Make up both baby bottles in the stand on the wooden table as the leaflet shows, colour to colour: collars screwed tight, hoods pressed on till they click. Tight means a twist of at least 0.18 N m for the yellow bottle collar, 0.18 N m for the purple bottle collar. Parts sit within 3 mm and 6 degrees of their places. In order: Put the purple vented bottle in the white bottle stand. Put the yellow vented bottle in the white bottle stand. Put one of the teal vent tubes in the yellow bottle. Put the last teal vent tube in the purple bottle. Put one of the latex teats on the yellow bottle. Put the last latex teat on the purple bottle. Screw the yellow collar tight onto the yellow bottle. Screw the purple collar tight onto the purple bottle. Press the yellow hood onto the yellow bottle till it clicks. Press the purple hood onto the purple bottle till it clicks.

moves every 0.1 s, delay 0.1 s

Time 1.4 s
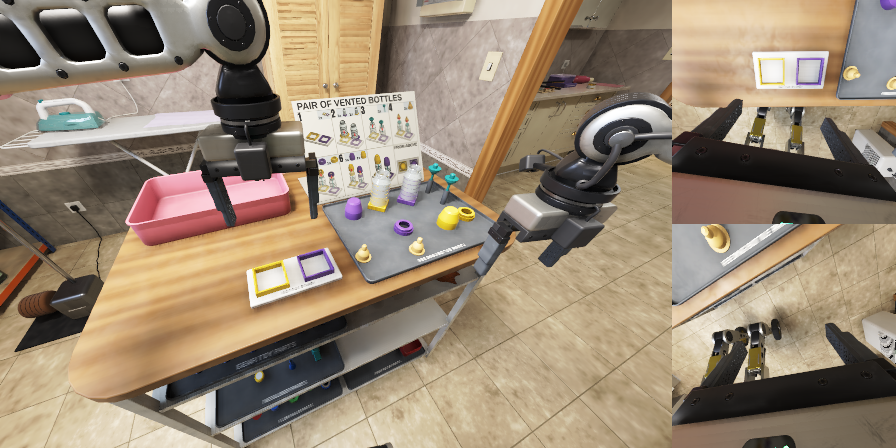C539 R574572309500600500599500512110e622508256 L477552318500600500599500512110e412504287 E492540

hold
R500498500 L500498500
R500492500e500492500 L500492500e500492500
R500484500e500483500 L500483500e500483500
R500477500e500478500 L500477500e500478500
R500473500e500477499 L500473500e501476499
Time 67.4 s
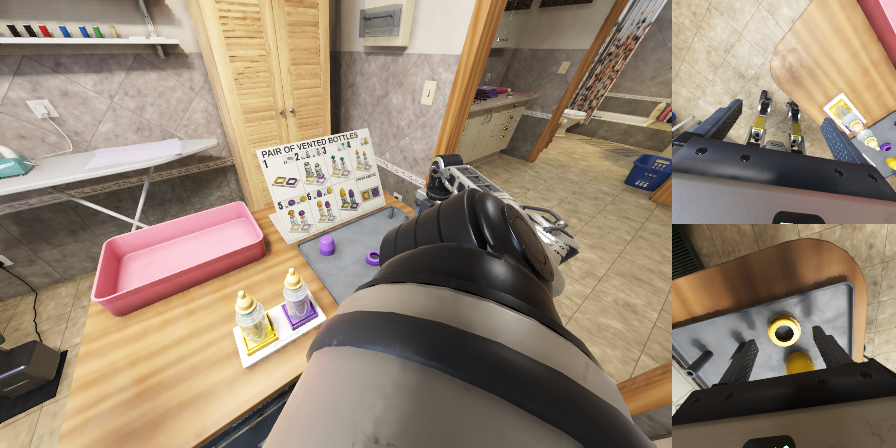C538 R575617387500600500550500413077e581563315 L414552263500600500547500588110e402505192 E437539

hold
hold
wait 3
R500507500
R500514499
R500517499
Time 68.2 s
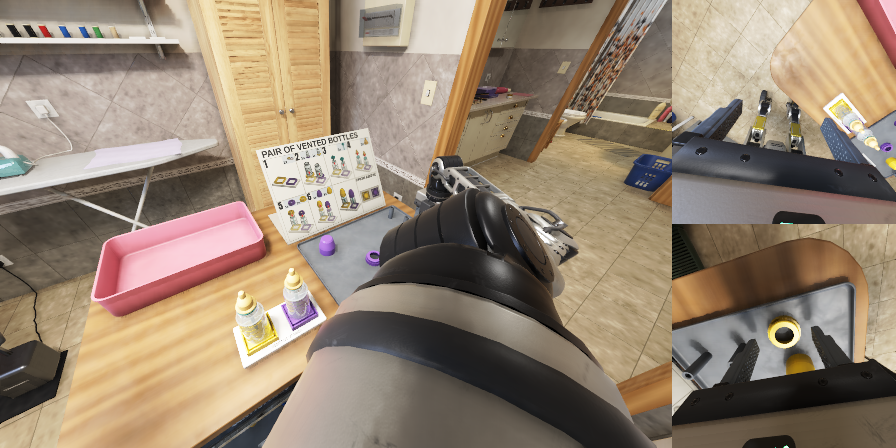C538 R575619387500600500550500413074e580564315 L414552263500600500547500588110e402505192 E437539

R500515500e496508499
R500509500
R500503500
hold
hold
R500500500500500500464
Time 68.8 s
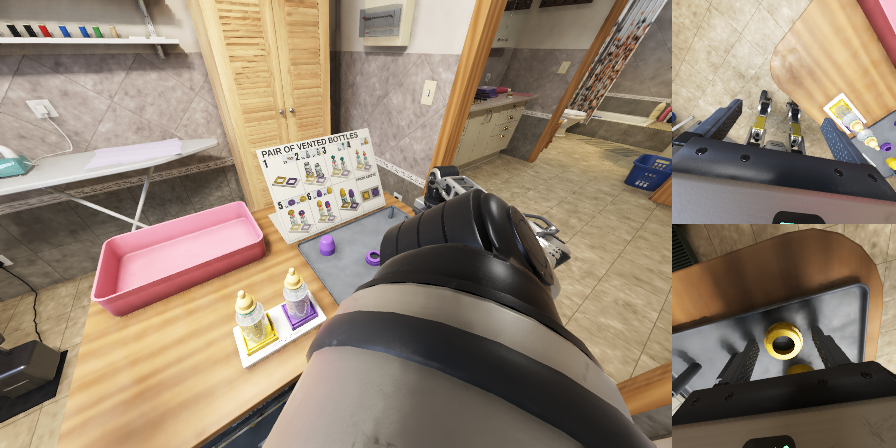C538 R575624387500600500549500413074e579566315 L414552263500600500547500588110e402505192 E437539

hold
hold
hold
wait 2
R500487500500499500500
R499473500500497500500
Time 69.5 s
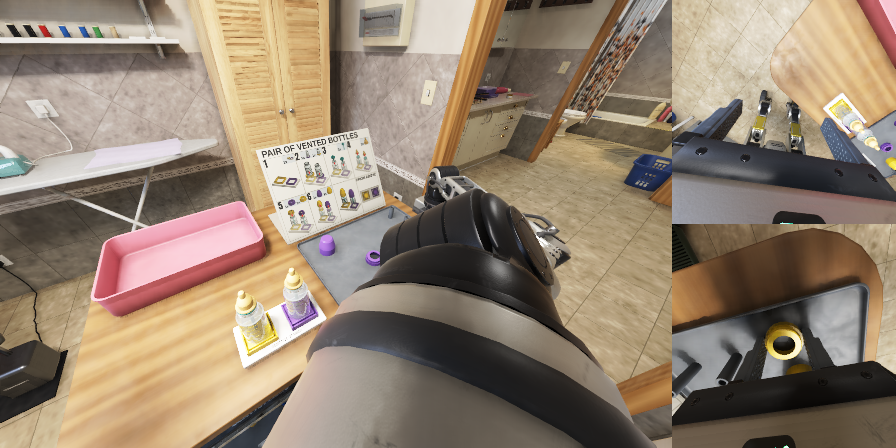C538 R575623386500600499550499413050e580565315 L414552263500600500547500588110e402505192 E437539

R495459499501492500500
R490453495500485500500
R481453487500480500500
R473458480499477500500e506494495
R466465476499474500500
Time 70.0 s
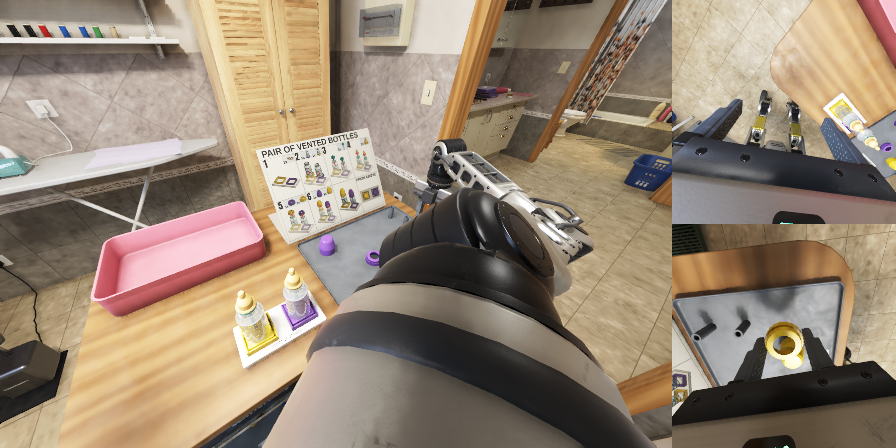C538 R569601383500600501569500428050e584559313 L414552263500600500547500588110e402505192 E437539

R461471475499472500500
R457478473499470500500
R455483472499468501500
R454487472499467501500
R453491472499466500500
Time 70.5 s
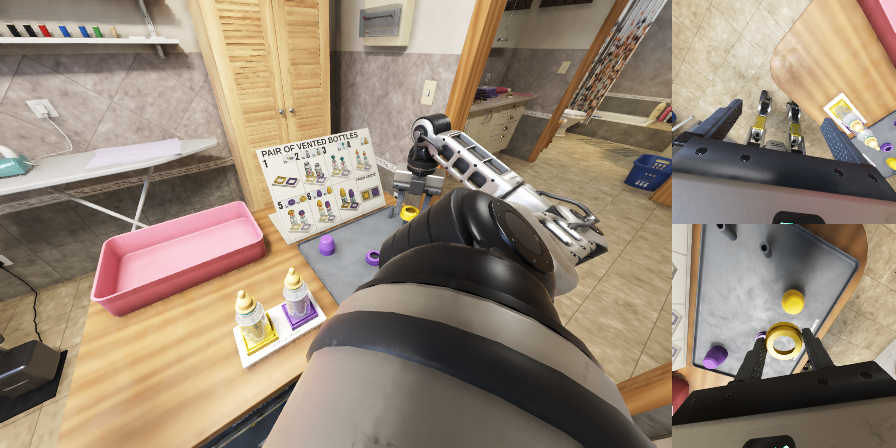C538 R547588370500600501597500474050e585557313 L414552263500600500547500588110e402505192 E437539

R452493471499465500500
R452493469499464501500
R453494468499463501500
R453495469499463501500
R453495470499463501500
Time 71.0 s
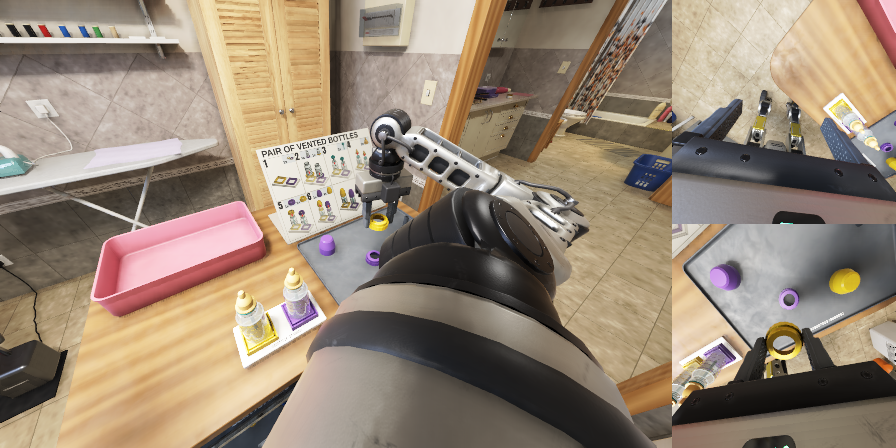C538 R522584354501600500592499538050e580553322 L414552263500600500547500588110e402504192 E437539

R453494470500463501500
R453493468500464501500
R453493467499464500500
R454493467499465500500
R455493467499467501500
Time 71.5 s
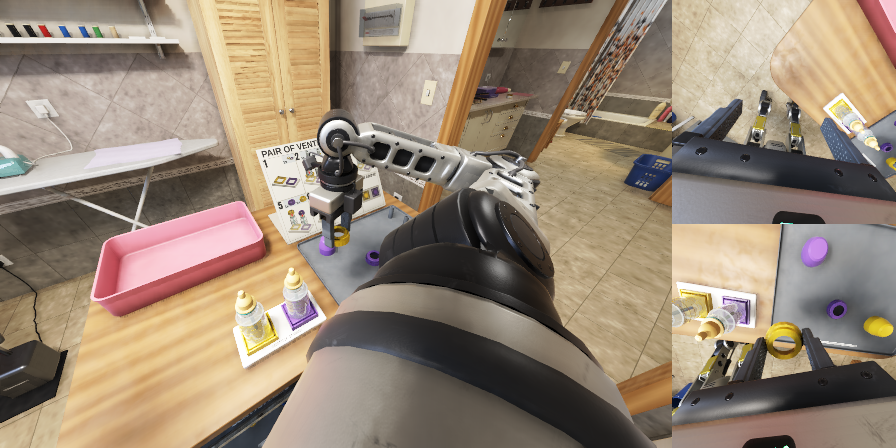C538 R497580338501600500548499587050e565540341 L414552263500600500547500588110e402504192 E437539

R456492467499469501500
R456493468499470501500e447452521
R456494467499472501500
R456494465500475501500
R458495464499478501500
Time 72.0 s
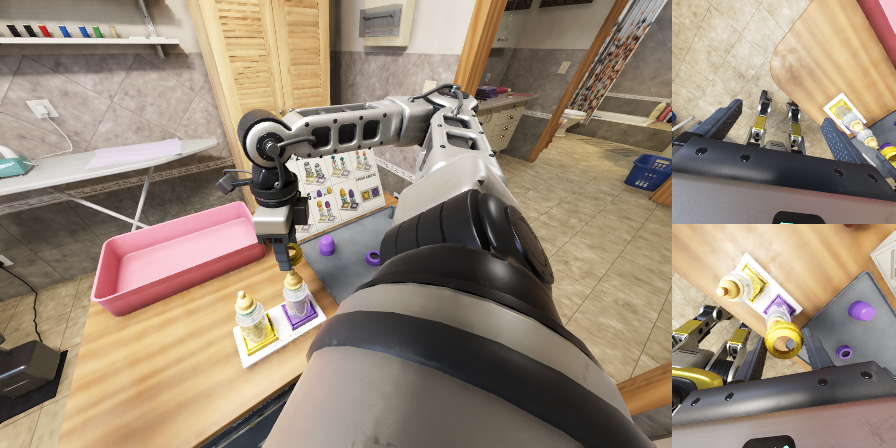C538 R474577321501600500496500600050e536516351 L414552263500600500547500588110e402505192 E437539

R462498468499481501500e444463492
R474505478499487501500e460476491
R486512488500492501500e477492496
R494511495e489500499
R497506498
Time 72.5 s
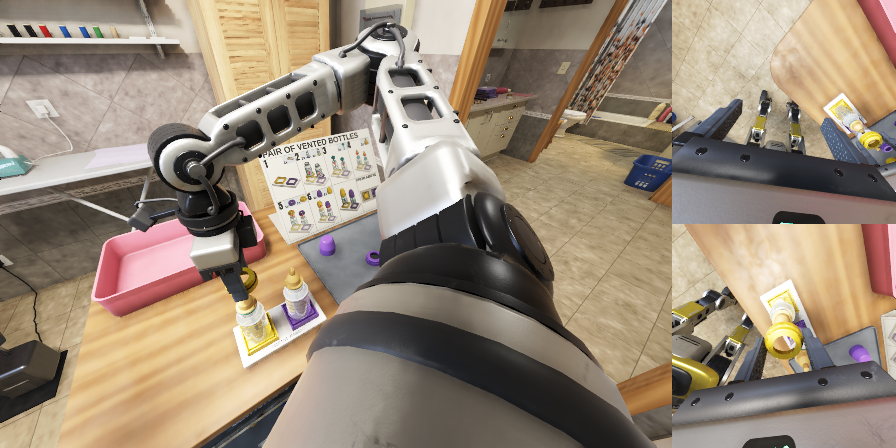C538 R460579309500600500470500595050e517506349 L414552263500600500547500588110e402505192 E437539

hold
hold
R500500501
hold
hold
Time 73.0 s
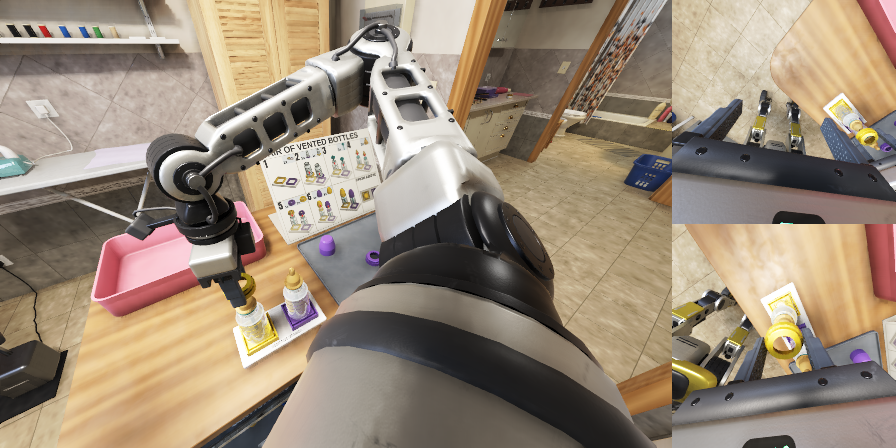C538 R460580309500600500470500595050e517506349 L414552263500600500547500588110e402505192 E437539

hold
R498513500500500500505e493496498
R497525500e487496497
R498527500e486497496
R499523499e488497496
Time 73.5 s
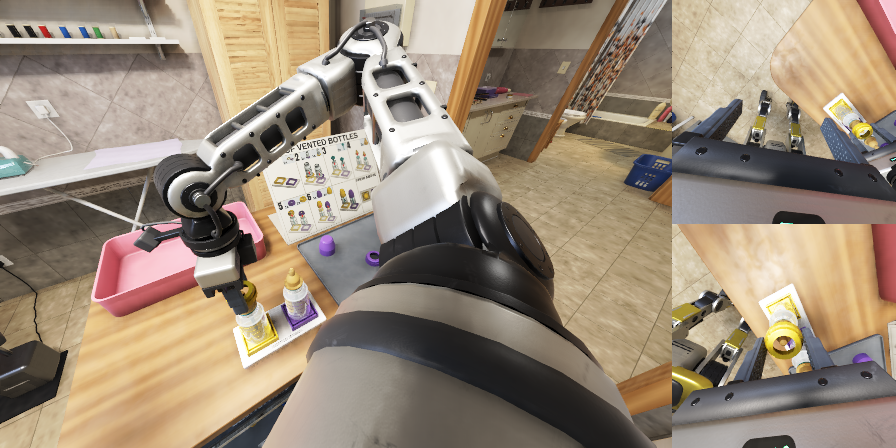C538 R459588309500600500470500595050e512504348 L414552263500600500547500588110e402505192 E437539

R500518499e491499498
R501515499e493502500
R501509500
hold
hold
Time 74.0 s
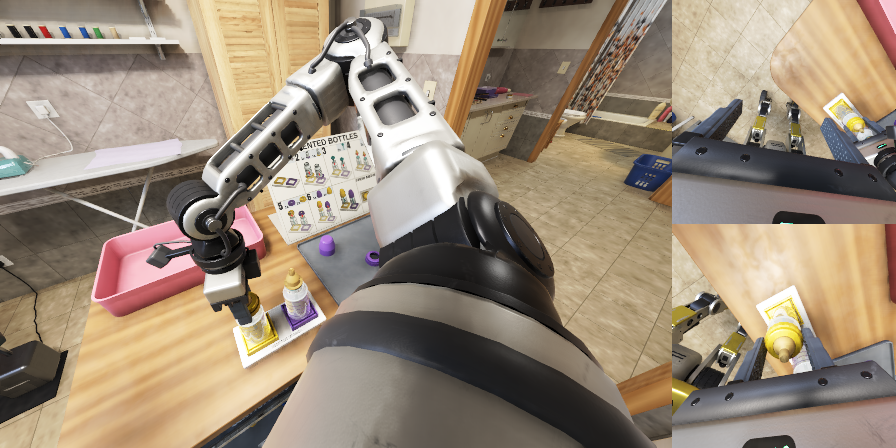C538 R459594309500600501470499595050e509504348 L414552263500600500547500588110e401505192 E437539

hold
R500504500499522499500
R500504500499544499500
R500504500500553500500
R500504500500554500500e498499499
R500504500499554500500e499500500
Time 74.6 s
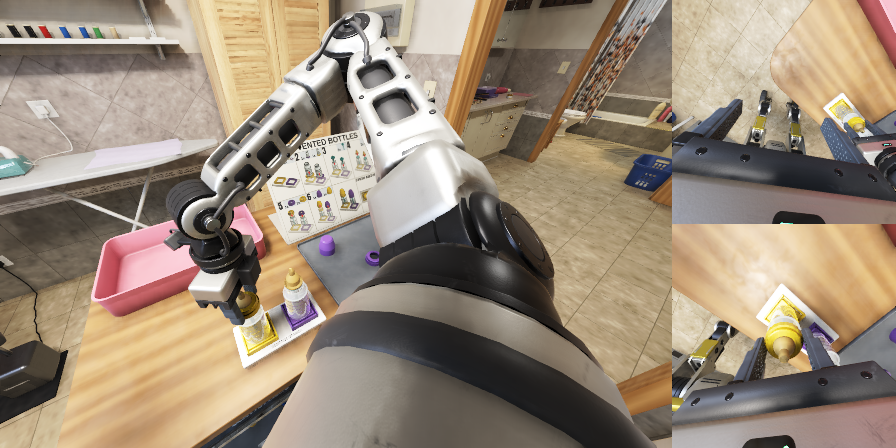C538 R459594309500600501529499596050e508503347 L414552263500600500547500588110e401505192 E437539

R500504500499554500500e498499499
R500504499500554500500e497498498
R500503499500555500500e497498498
R500503499499555500500
R500503500499554500500
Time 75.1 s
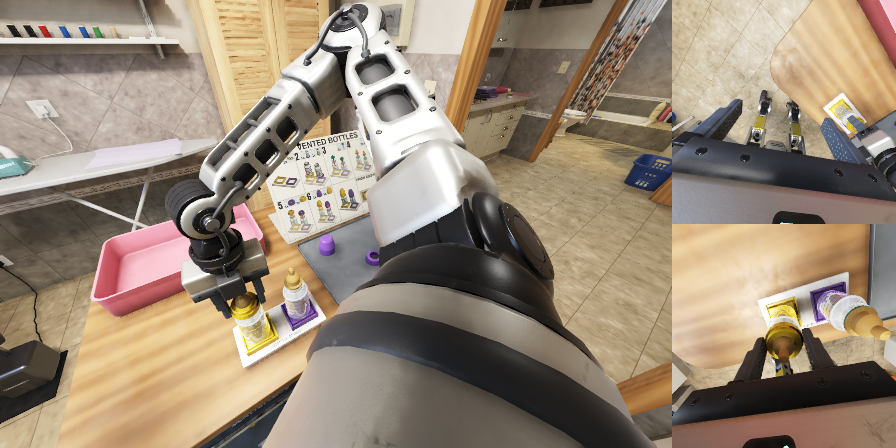C538 R459594309500600501596499528050e508501346 L414552263500600500547500588110e401505192 E437539

R500503500500554500500
R499503500500555500500e497497498
R499503500500555500500
R499503500500554501500
R499503500500554501500
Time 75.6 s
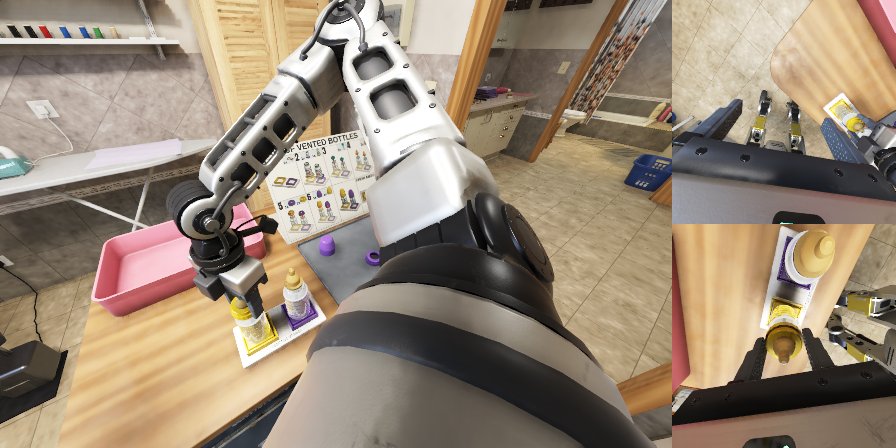C538 R459594309501600500576500435050e506498344 L414552263500600500547500588110e401505192 E437539

R499503500500555500500e498497498
R499503501500555500500
R500503501500554500500e500504502
R500503500500554500500e500506503
R500503500500555500500
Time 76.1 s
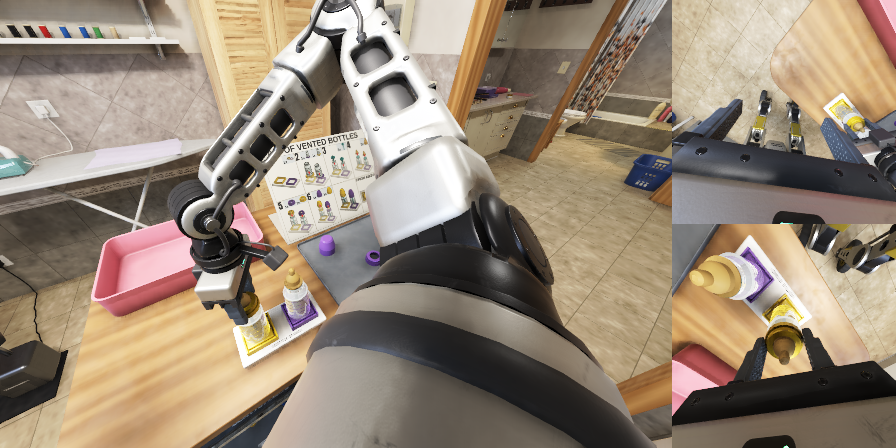C538 R459594309500600500487500401050e507498344 L414552263500600500547500588110e401505192 E437539

R499503500500555500500
R499503500500554500500e499502501
R499503500500554500500e501508504
R500502500500554500500
R500502500500555500500
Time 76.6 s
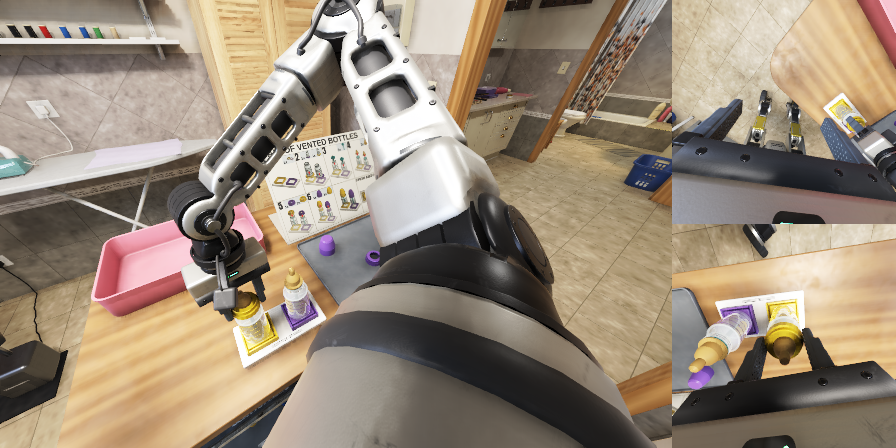C538 R459594309500600500410500456050e506497343 L414552263500600500547500588110e401505192 E437539

R500502500500555500500e497496497
R499502500500554500500
R499502500499550500500e499500500
R499501501500533500500
hold
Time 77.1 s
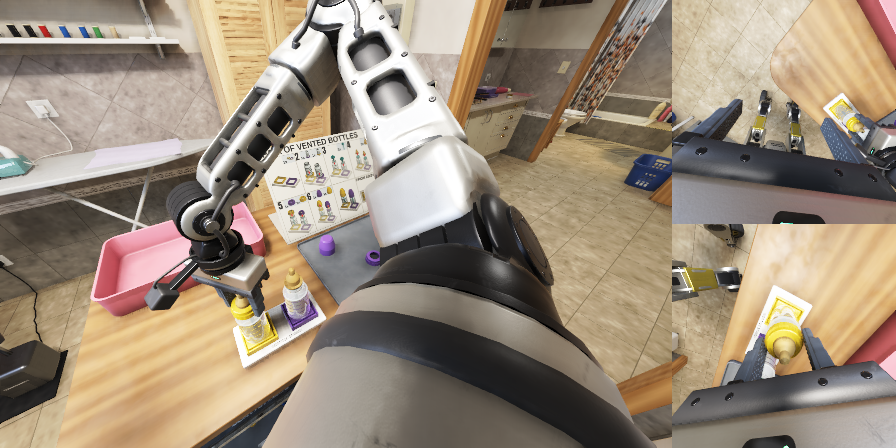C538 R459594309500600500411500546050e505495342 L414552263500600500547500588110e402505192 E437539

R500501500
hold
R500501500500500500514
R500501500500499500510
R500501500500495500500
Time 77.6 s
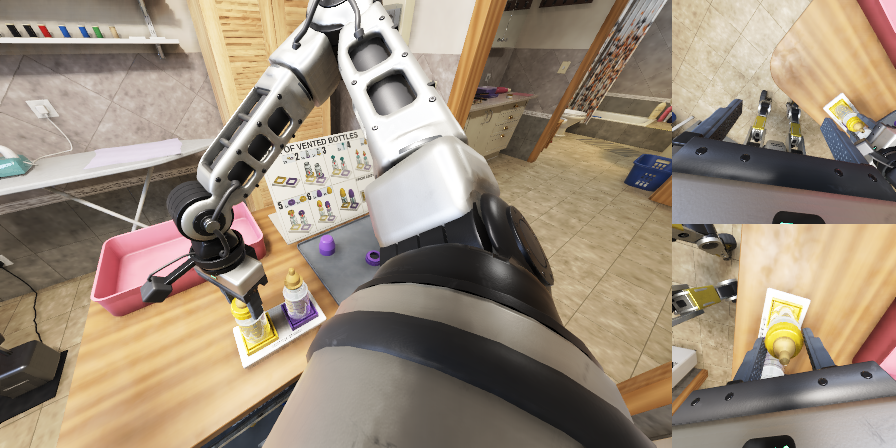C538 R459594309500600500414500551064e505495342 L414552263500600500547500588110e402505192 E437539

R500501500500476500500e502506505
R500500500500457500500
R500500500499447500500
R500500500500445500500
R500500500500445500500
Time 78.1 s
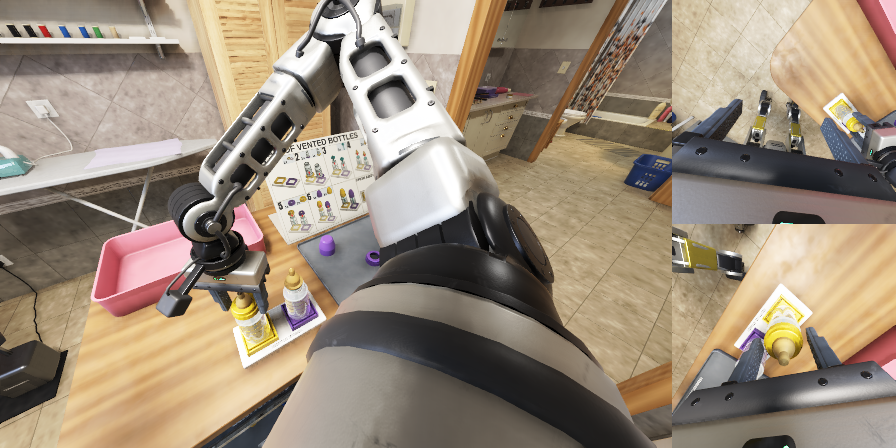C538 R459595309500600500401500489060e506498344 L414552263500600500547500588110e402505192 E437539

R501500500500445500500e504507505
R501500500500445500500
R500500500500444500500
R499500500500444500500
R499500501500445500500e503507504
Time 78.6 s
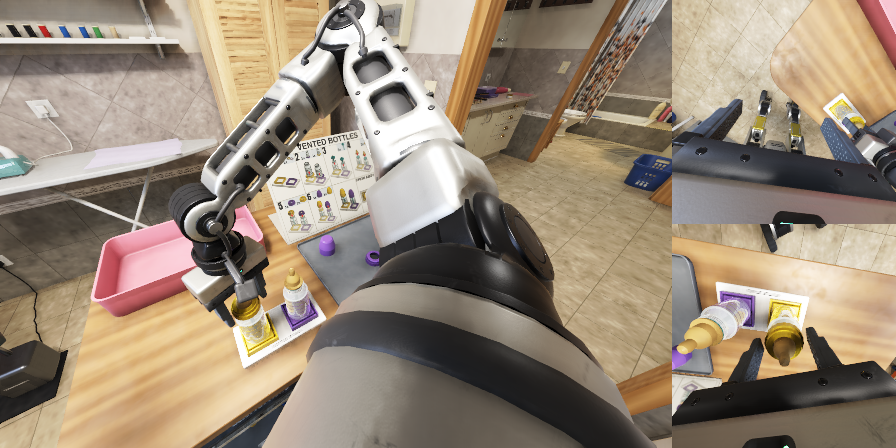C538 R459595309500600500458500409060e507501345 L414552263500600500547500588110e402505192 E437539

R500500501500445500500
R500500500500445500500
R500500500500445500500
R500500500500445500500e503506503
R500500500499445500500
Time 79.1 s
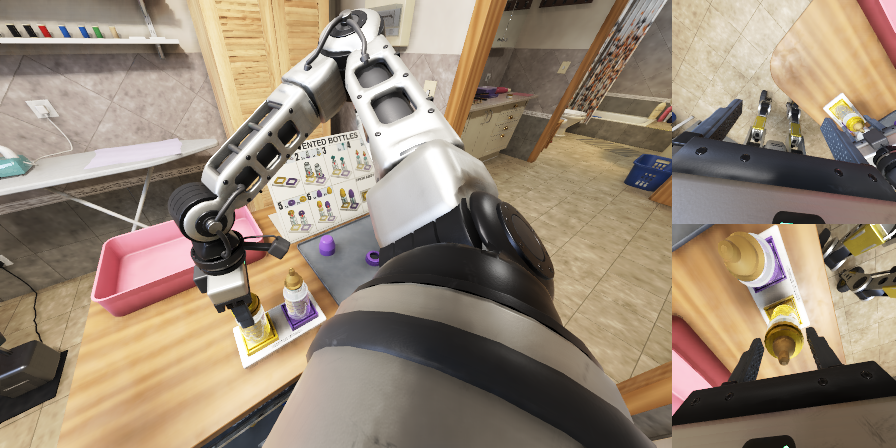C538 R459595309500600500555500416060e509504347 L414552263500600500547500588110e402505192 E437539

R500500500500445500500
R500500500500445500500
R500500499500444500500e501504502
R500500500500445500500
R500500500500445500500
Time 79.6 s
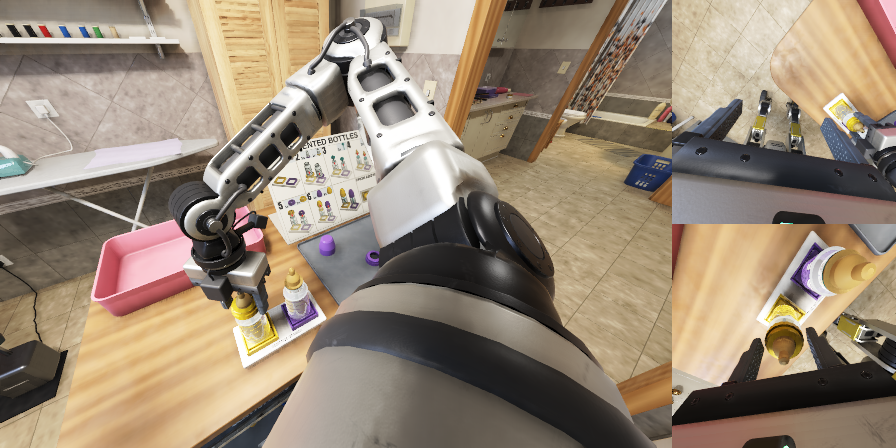C538 R459595309500600500600500503060e509505348 L414552263500600500547500588110e402505192 E437539

R500500500500445500500e499495498
R500499500500445500500
R500499500500445500500
R500500500500448500495
R500501500500466500500
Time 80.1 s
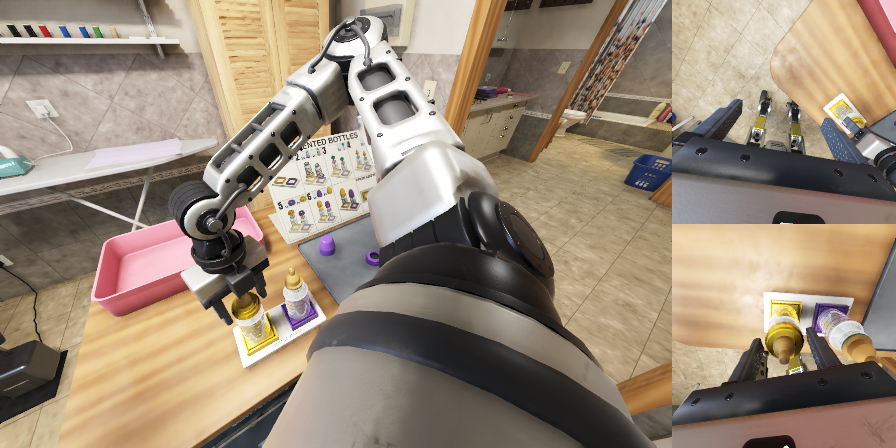C538 R459594309500600500551500586060e509504347 L414552263500600500547500588110e402505192 E437539

R500500500500486500500
R500500500500497500495
R500500500500504500500
R500500500500523500495
R500500500500544500500
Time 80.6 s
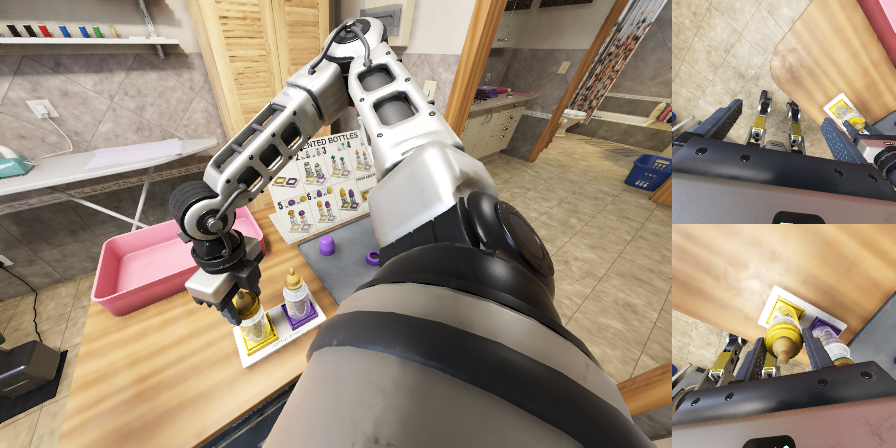C538 R459595309500600500537500593050e509504347 L414552263500600500547500588110e402505192 E437539

R499500500500554500500e497498498
R499500499500556500500
R500500499500556500505
R500501500500556500500e499498498
R500501500500556500500
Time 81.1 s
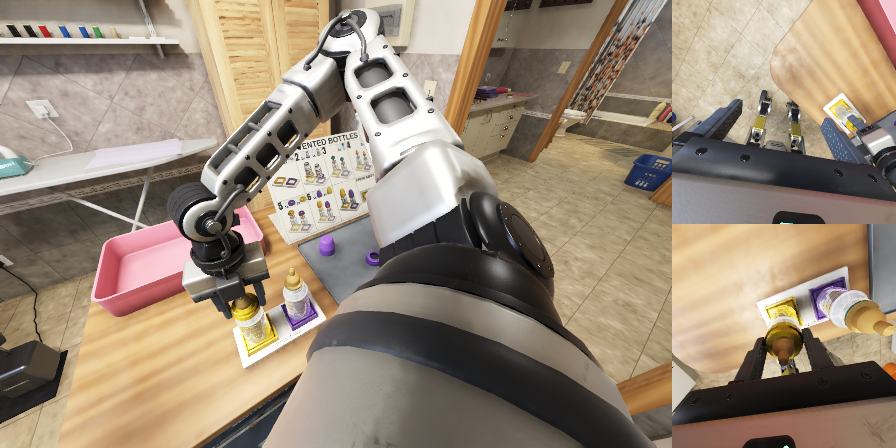C538 R459595309500600500598500521049e508502346 L414552263500600500547500588110e402505192 E437539

R500501500500556500500
R499501499500556501500
R499501500500557501500e499497499
R499501500500557500500
R500501500500556500500
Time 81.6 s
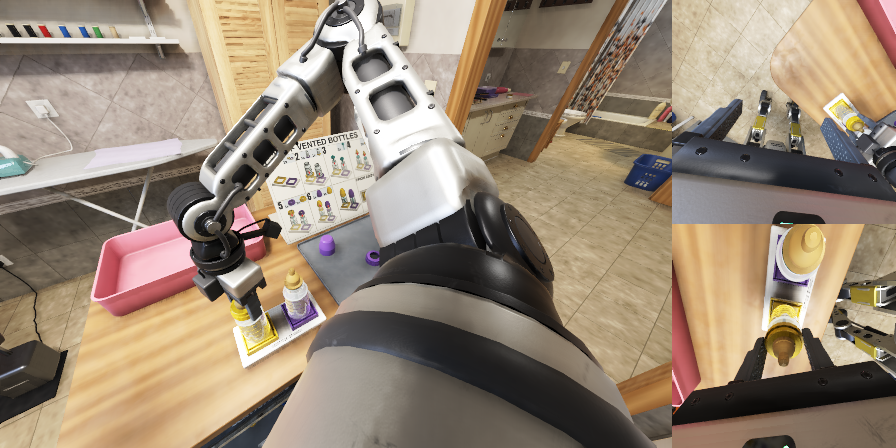C538 R459595309500600500567500426049e507500345 L414552263500600500547500588110e402505192 E437539

R500502500500556500500
R500502500500556500500e499497498
R500501500500556500500
R500501500499556500500e500498499
R500501500500556500500e502505504
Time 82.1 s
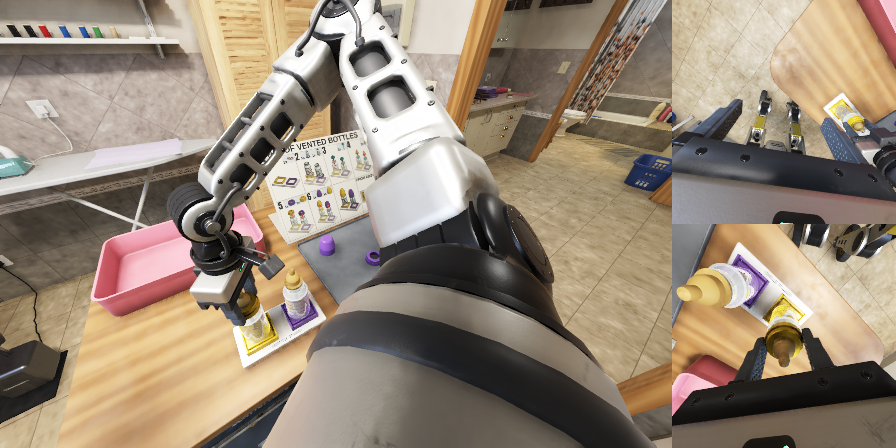C538 R459595309500600500471501404049e506497343 L414552263500600500547500588110e402504192 E437539

R500501499500556501500
R500501500500556501500
R499501500500557500500e497496497
R499501500499557500500e500503501
R499501500500556501500e502506504
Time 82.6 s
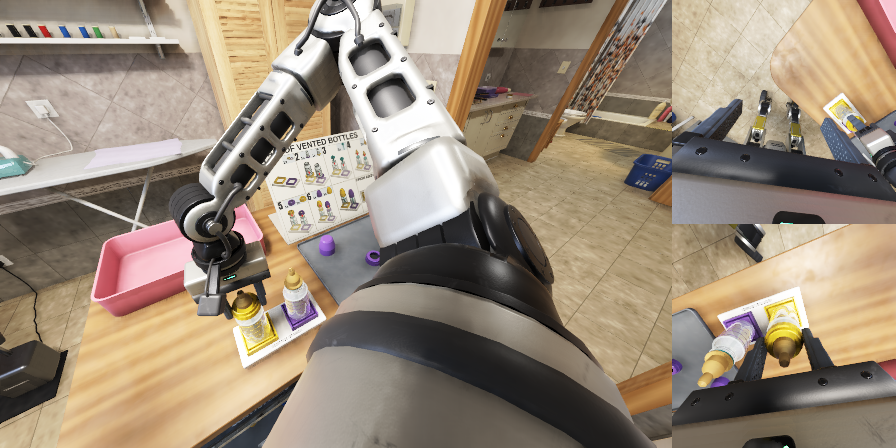C538 R459595309501600500403501477049e505497343 L414552263500600500547500588110e402505192 E437539

R499501500500556501500
R499501500500552500500
R499501500500533500500
R500501500500513500500
R500501500
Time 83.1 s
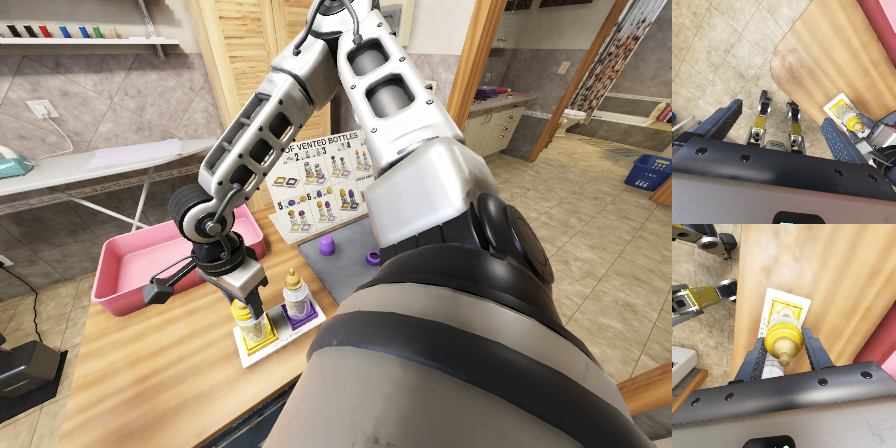C538 R459595309501600500416500554049e505497343 L414552263500600500547500588110e402505192 E437539

hold
R500501500500499500515
R500501500500498500511
R500500500500494500500
R500500500500476500500e503506504
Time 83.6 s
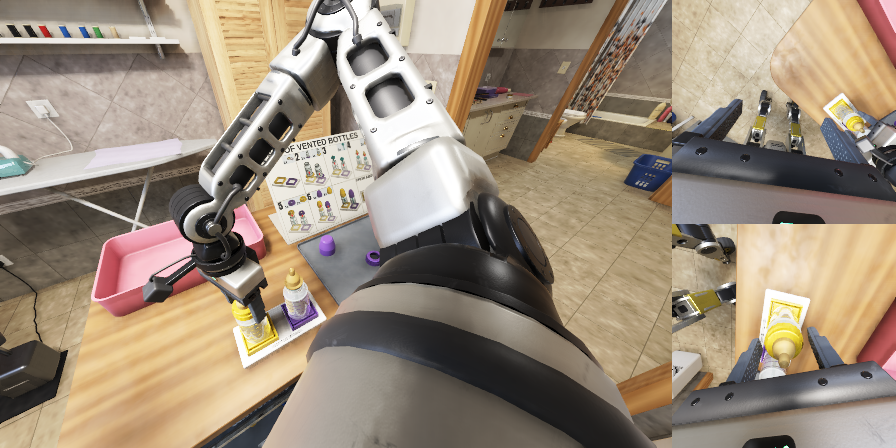C538 R459596309500600500416500554060e505497343 L414552263500600500547500588110e402505192 E437539

R500500500500457500500
R500500500500448500500
R500500500500447500500
R500500500500446500500
R500500500499446500500e504507505
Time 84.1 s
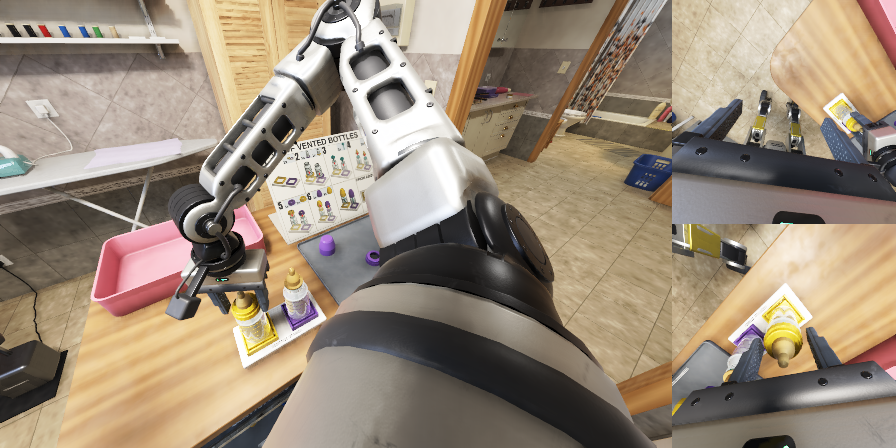C538 R459595309500600500403500476060e506499344 L414552263500600500547500588110e402505192 E437539

R500500500499446500500
R500500501500447500500
R500500500500447500500
R500500500500446500500e502506503
R500500500500446500500
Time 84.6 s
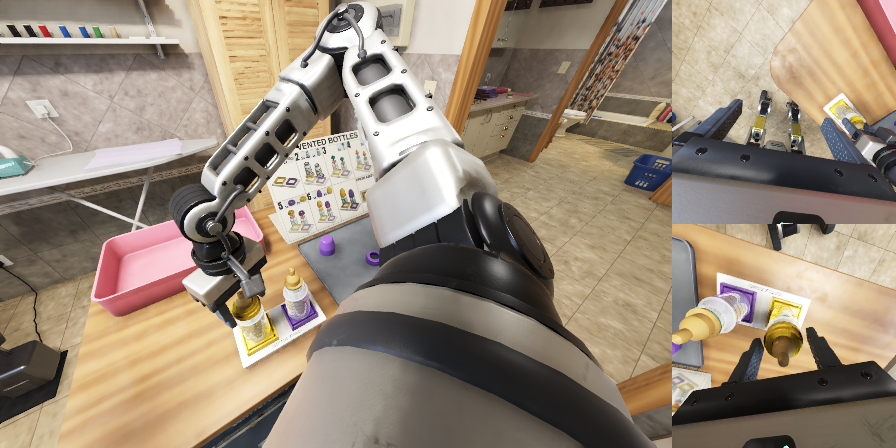C538 R459596309500600500467500405060e507502346 L414552263500600500547500588110e402505192 E437539

R500500500500446500500
R500499499500446500500
R500499499500447500500e503505503
R500500500499447500500
R500501501499450500495
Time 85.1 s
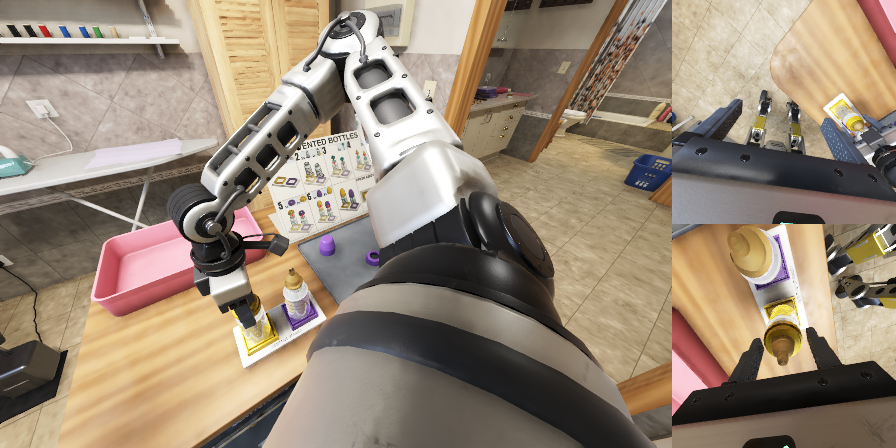C538 R459595309500600500561500421060e508504347 L414552263500600500547500588110e402505192 E437539

R500500500500467500500
R500499499500486500495
hold
R500500501500503500495
R500501501500520500500
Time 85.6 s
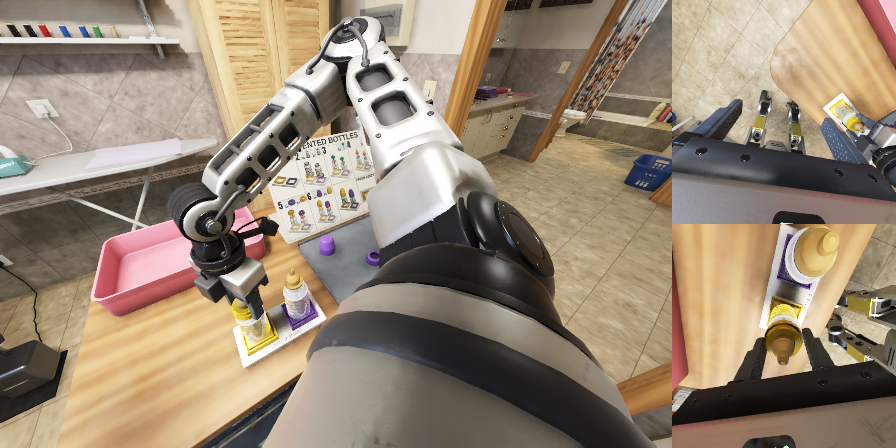C538 R459595309500600500587499451049e508504347 L414552263500600500547500588110e402505192 E437539

R500501501500539500500e500499500
R500501500501548500500
R500501500501549500495
R501501500500549500500e500498499
R500501501500550500500
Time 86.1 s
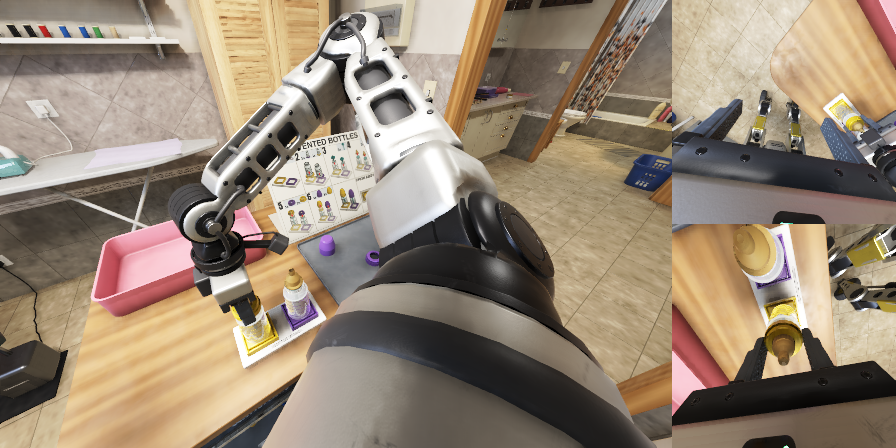C538 R459595309500600500532500405049e508503347 L414552263500600500547500588110e402505192 E437539

R500501500500550500500
R500501500500549500500e497498498
R500502499500549500500
R501502499500549499500
R501502499500549499500e498498498
